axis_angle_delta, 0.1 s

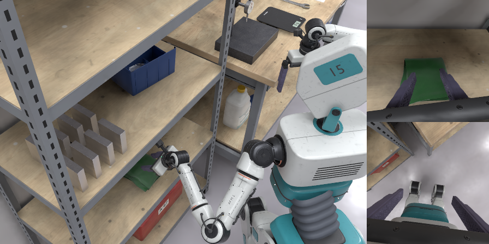R 304 15 996, 0 0 -100, 0 -100 0, 128. L 311 607 623, 56 42 -71, 71 -68 16, 62. Camera -709 681 1949, 68 -15 -72, -18 -98 3

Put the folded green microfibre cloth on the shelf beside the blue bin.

right position: 0.0 0.0 0.0
left position: 2.2 -2.5 -0.3; rotation: 0.55 0.83 -0.07 7.0
